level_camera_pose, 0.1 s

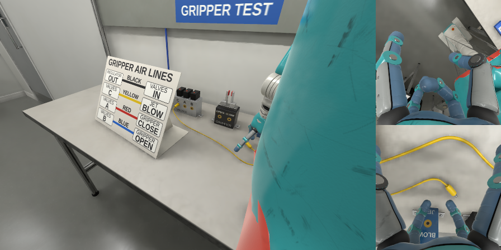R 251 365 406, 5 99 12, -39 -9 92, 109, tips 0 -95 109, 95 0 109, 0 28 123, -28 0 123. L -310 -197 56, 0 100 0, 54 0 84, 50, tips 0 32 123, 73 0 123, 0 -32 123, 17 0 79. Base. Head -57 35. Camera 408, 0 58 81, 100 0 0
R563591352505599512461491592109t500500500i500500500m500500500r500500500 L422451264500600500554500584050t500500500i500500500m500500500r500500500 B500500500 E500500

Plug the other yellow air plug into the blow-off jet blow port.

R562592352503599513448491585110t500499499i500500501r501500500 L422451264500600500554500584049
